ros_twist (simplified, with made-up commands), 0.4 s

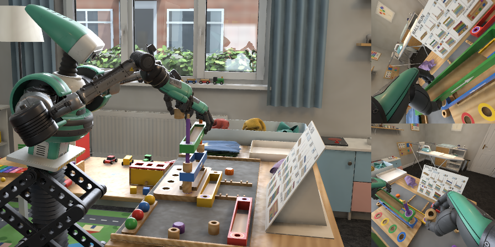R 515 -220 334, -8 52 -85, 99 17 1, 15, tips 15 25 124, 16 65 125, 7 45 63, -10 43 56, -22 42 51. L 533 117 209, -1 27 -96, -100 3 2, 44, tips 15 -17 124, 24 -76 125, 7 -76 125, -10 -40 60, -21 -40 54. Base. Camera 731 -1541 549, -14 97 -19, 99 15 1

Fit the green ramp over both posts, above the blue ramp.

right_twist: {linear: {x: 0.000, y: 0.000, z: 0.000}, angular: {x: 0.00, y: 0.00, z: 0.00}}
right_gripper: {position: 0.000}
right_thumb: {thumb_x: 0.003, thumb_y: 0.001, thumb_z: 0.000}
right_index: {index_x: 0.000, index_y: 0.003, index_z: 0.004}
right_middle: {middle_x: 0.000, middle_y: 0.000, middle_z: 0.000}
right_ring: {ring_x: 0.000, ring_y: 0.000, ring_z: 0.000}
right_little: {little_x: 0.000, little_y: 0.000, little_z: 0.000}
left_twist: {linear: {x: 0.000, y: 0.002, z: -0.008}, angular: {x: -0.03, y: 0.00, z: 0.00}}
left_gripper: {position: 0.029}
left_thumb: {thumb_x: 0.000, thumb_y: 0.000, thumb_z: 0.000}
left_index: {index_x: 0.000, index_y: 0.000, index_z: 0.000}
left_middle: {middle_x: 0.000, middle_y: 0.000, middle_z: 0.000}
left_ring: {ring_x: 0.000, ring_y: -0.002, ring_z: -0.003}
left_little: {little_x: -0.001, little_y: -0.003, little_z: -0.005}
cmd_vel: {linear: {x: 0.000, y: 0.000}, angular: {z: 0.000}}
